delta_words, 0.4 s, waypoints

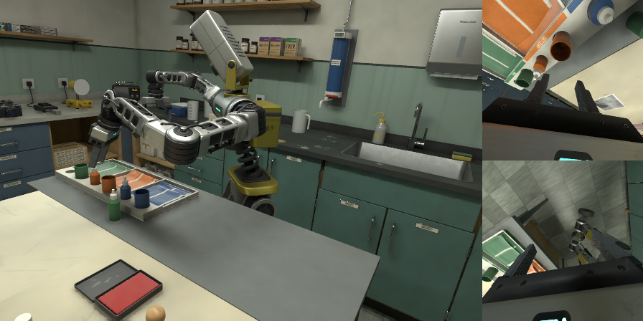R -368 303 1389, 6 100 -7, 76 0 65, 109. L -435 334 913, -35 94 -1, 0 0 -100, 51. Base. Camera 466, 2 31 95, 100 -7 0

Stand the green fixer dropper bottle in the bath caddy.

R right 0 L right 81 down 11 near 112 cw 1 tipleft 10 B500500500
